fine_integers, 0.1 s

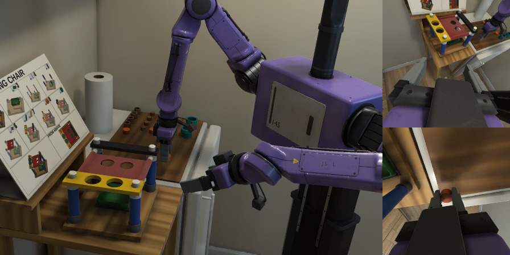R 297 -387 933, 1 0 -100, -71 -70 0, 28. L 474 45 1139, 20 -79 -57, -97 -24 0, 94. Base. Camera 1059 784 1735, -53 -72 -44, -82 56 7
29655,-38718,93342,-28992,12076,-96,2793,47383,4544,113942,18693,-14622,9706,9400,0,0,0

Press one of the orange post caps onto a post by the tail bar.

32728,-41063,99032,-28770,12577,42,1792,47396,4551,113943,18700,-14621,9709,9400,-3,5,1
